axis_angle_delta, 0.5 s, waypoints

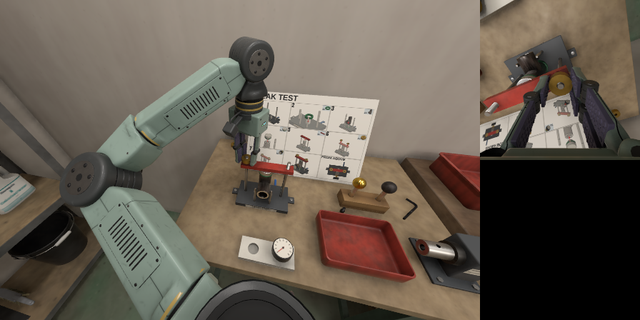R 606 70 169, 0 0 -100, 41 91 0, 29. Base. Head 11 41. Camera 238 17 483, 74 15 -66, 20 -98 0

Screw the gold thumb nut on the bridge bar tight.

gripper: 4.7
base: 0.0 0.0 0.0
